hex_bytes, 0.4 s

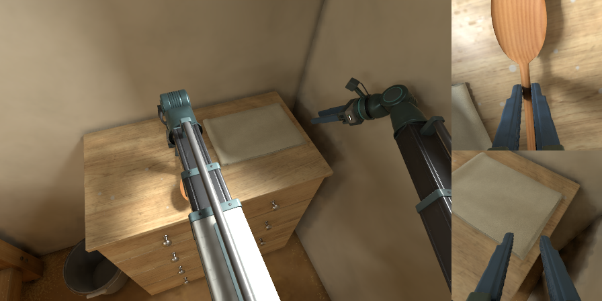R 310 605 609, -53 70 47, 66 0 75, 35. L -117 676 481, 1 100 0, -98 1 -21, 12. Camera 1624, 1 79 61, 100 -1 0

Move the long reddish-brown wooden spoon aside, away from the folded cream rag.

8008008008008008008F87ADA548008018087B0FFF
